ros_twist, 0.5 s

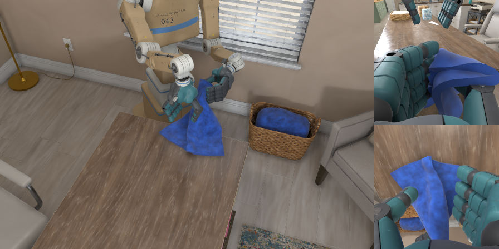R 720 -250 997, 7 0 -100, -80 -60 -6, 67, tips 0 -48 180, 43 45 183, 14 45 183, -14 45 183, -43 45 183. L 601 -56 946, 44 -88 -14, -89 -45 0, 0, tips 0 17 181, 43 -6 183, 14 -7 183, -14 -7 183, -43 -6 183. Camera 1728 -751 2145, -61 31 -73, 45 89 0

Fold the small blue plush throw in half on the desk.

right_twist: {linear: {x: 0.000, y: -0.001, z: -0.002}, angular: {x: 0.00, y: 0.00, z: 0.00}}
right_gripper: {position: 0.068}
right_thumb: {thumb_x: 0.000, thumb_y: 0.000, thumb_z: 0.000}
right_index: {index_x: 0.000, index_y: 0.000, index_z: 0.000}
right_middle: {middle_x: 0.000, middle_y: 0.000, middle_z: 0.000}
right_ring: {ring_x: 0.000, ring_y: 0.000, ring_z: 0.000}
right_little: {little_x: 0.000, little_y: 0.000, little_z: 0.000}
left_twist: {linear: {x: 0.000, y: 0.000, z: 0.000}, angular: {x: 0.00, y: 0.00, z: 0.00}}
left_gripper: {position: 0.000}
left_thumb: {thumb_x: 0.000, thumb_y: 0.000, thumb_z: 0.000}
left_index: {index_x: 0.000, index_y: 0.000, index_z: 0.000}
left_middle: {middle_x: 0.000, middle_y: 0.000, middle_z: 0.000}
left_ring: {ring_x: 0.000, ring_y: 0.000, ring_z: 0.000}
left_little: {little_x: 0.000, little_y: 0.000, little_z: 0.000}
